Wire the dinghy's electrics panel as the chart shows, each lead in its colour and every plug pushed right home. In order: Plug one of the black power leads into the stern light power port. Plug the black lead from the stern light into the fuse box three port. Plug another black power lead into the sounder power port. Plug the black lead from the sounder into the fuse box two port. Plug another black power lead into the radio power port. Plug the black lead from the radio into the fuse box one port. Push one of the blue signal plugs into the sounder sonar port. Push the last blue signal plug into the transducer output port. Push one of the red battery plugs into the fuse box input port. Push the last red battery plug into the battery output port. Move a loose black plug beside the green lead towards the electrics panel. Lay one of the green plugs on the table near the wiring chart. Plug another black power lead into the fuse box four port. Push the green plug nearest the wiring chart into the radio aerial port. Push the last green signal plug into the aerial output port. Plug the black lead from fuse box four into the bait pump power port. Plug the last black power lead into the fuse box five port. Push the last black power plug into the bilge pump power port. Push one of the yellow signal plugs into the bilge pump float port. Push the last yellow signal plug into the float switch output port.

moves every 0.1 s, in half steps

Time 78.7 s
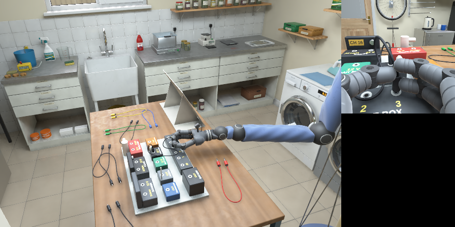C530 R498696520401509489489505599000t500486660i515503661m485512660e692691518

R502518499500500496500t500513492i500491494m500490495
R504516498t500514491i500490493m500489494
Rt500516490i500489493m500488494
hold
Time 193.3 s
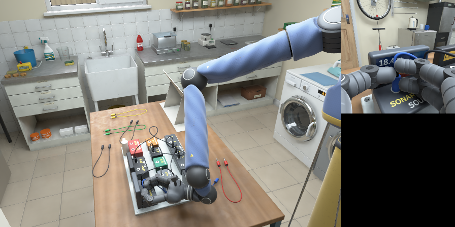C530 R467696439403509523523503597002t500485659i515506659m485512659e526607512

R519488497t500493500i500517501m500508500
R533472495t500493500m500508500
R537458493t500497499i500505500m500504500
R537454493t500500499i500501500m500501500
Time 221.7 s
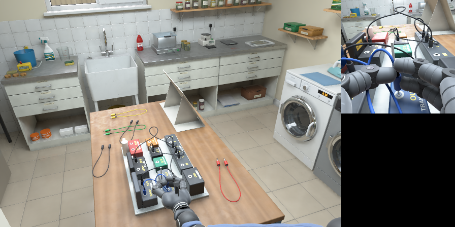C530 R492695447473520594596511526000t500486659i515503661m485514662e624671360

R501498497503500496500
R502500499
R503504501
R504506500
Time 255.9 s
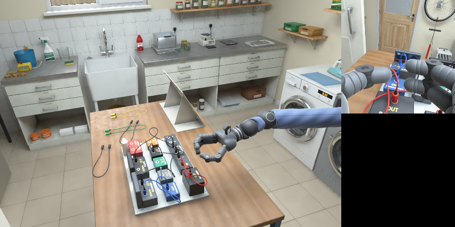C530 R525667458412521457455492589018t500479659i515520660m485520660e712653498

R493456499526456485500m500499500e410458566
R494460501523460484500e407448570
R494462501525464483500e407418588
R495464503526468481500
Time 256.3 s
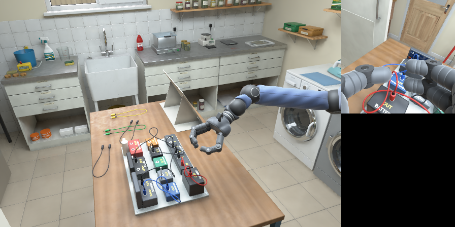C530 R524659458430540441431484570018t500479659i515520660m485519660e695641513

R495464503526470481500
R494460501526470481500
R496460500528474480500
R494460501529476481500
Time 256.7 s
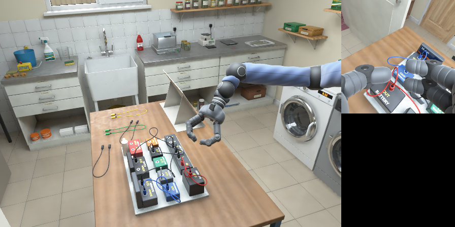C530 R523652459450561438416483551018t500479659i515520660m485519660e675617530

R494462501524480486500
R496466500519486489500
R502480499510492493500
hold
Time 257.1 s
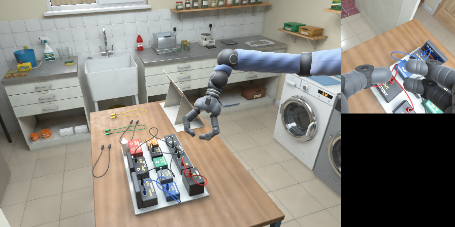C530 R522648459460570441411484542018t500479659i515520660m485519660e662602536

hold
R502496499
hold
B500499500
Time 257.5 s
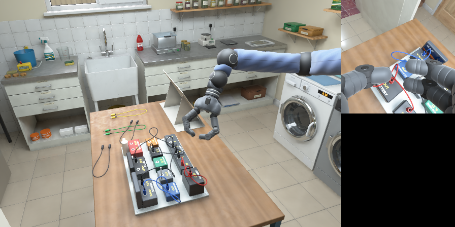C530 R522648459460570441411484542018t500479659i515520660m485519660e661601536

B499497501
B498494502
B497492503
B496490503
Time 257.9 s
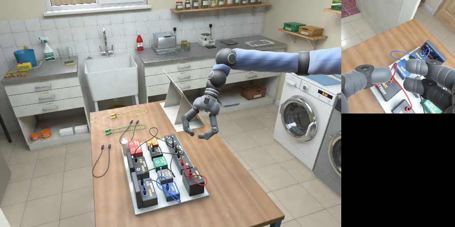C530 R521648461460570441410484541018t500479659i515520660m485519660e660601539

B495487504
B494485505
B494484505
B494481506
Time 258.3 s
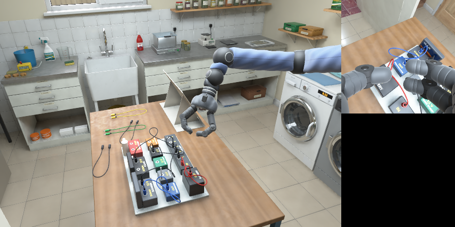C530 R520648465461570441410484540018t500479659i515520660m485519660e658601544

B493479507
B492478508
B491475508
B490473508
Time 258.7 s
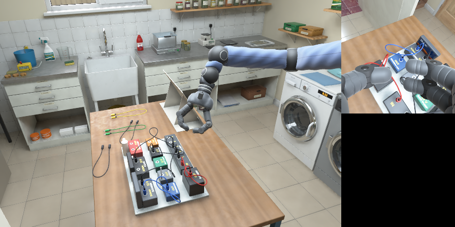C530 R517648472463570440409484538018t500479659i515520660m485519660e653601554

B490472509
B489470510
B488468511
B488467511
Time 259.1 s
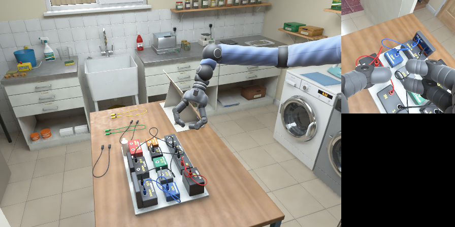C530 R513648480464570438408484535018t500479659i515520660m485519660e646601566

B488465511
B488465512
B487463512
B486462512
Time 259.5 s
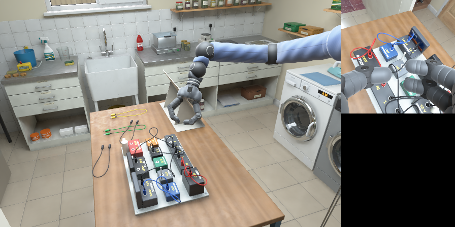C530 R507648489467570437406484531018t500479659i515520660m485519660e638601580

B486461513
B486460513
B486459513
B486459514
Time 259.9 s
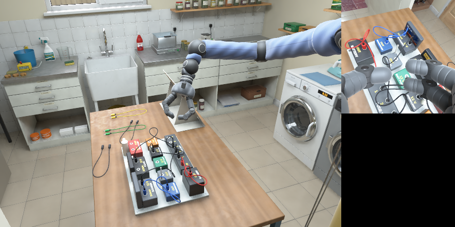C530 R501648499469570436405484527018t500479659i515520660m485519660e628601595

B485458514
B485458514
B486459514
B485458513
